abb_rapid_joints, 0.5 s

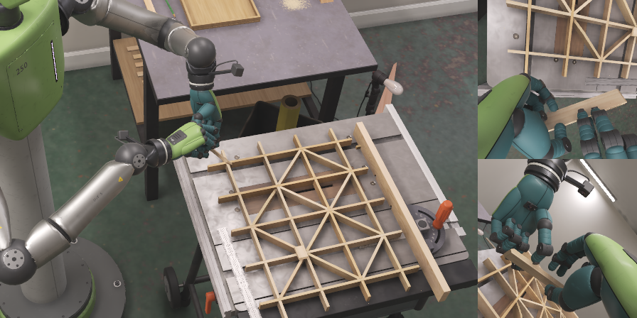R joints 59 31 -71 114 29 -31 22, 518 99 205, 48 47 -74, 22 75 62, 19, tips 15 30 124, 24 64 125, 6 64 125, -10 40 66, -21 39 60. L joints 35 40 -26 122 65 -94 136, 488 120 181, 15 -89 -44, -29 -46 84, 10, tips 18 -28 106, 18 -63 108, 6 -44 67, -10 -42 60, -22 -40 54. Camera 998 -1004 1636, -22 60 -77, 90 44 8
T_ROB_R: MoveAbsJ [58.9,31.0,-70.8,114.3,29.3,-30.5,22.1], vmax, fine, tool0;
T_ROB_R: g_MoveTo 19.1;
T_ROB_R: Set_thumb [14.8,29.6,124.3];
T_ROB_R: Set_index [24.0,63.9,125.2];
T_ROB_R: Set_middle [6.1,63.6,125.0];
T_ROB_R: Set_ring [-9.6,40.2,66.3];
T_ROB_R: Set_little [-21.2,39.3,60.0];
T_ROB_L: MoveAbsJ [34.7,39.6,-25.5,122.1,64.7,-94.1,136.2], vmax, fine, tool0;
T_ROB_L: g_MoveTo 9.8;
T_ROB_L: Set_thumb [17.8,-28.4,106.3];
T_ROB_L: Set_index [18.0,-62.9,108.3];
T_ROB_L: Set_middle [6.3,-43.6,67.4];
T_ROB_L: Set_ring [-9.8,-41.8,60.4];
T_ROB_L: Set_little [-21.7,-40.2,54.3];

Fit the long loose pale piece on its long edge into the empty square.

T_ROB_R: MoveAbsJ [57.6,30.1,-70.8,113.7,27.6,-30.2,22.0], vmax, fine, tool0;
T_ROB_R: g_MoveTo 16.9;
T_ROB_R: Set_thumb [14.8,32.1,124.3];
T_ROB_R: Set_index [24.0,62.0,125.2];
T_ROB_R: Set_middle [6.1,61.7,125.1];
T_ROB_R: Set_ring [-9.7,39.7,65.9];
T_ROB_R: Set_little [-20.9,38.8,59.7];
T_ROB_L: g_MoveTo 6.9;
T_ROB_L: Set_thumb [17.2,-29.8,105.0];
T_ROB_L: Set_index [18.7,-59.0,106.4];
T_ROB_L: Set_middle [6.3,-43.6,66.6];
T_ROB_L: Set_ring [-9.8,-41.8,60.5];
T_ROB_L: Set_little [-21.4,-40.2,54.3];
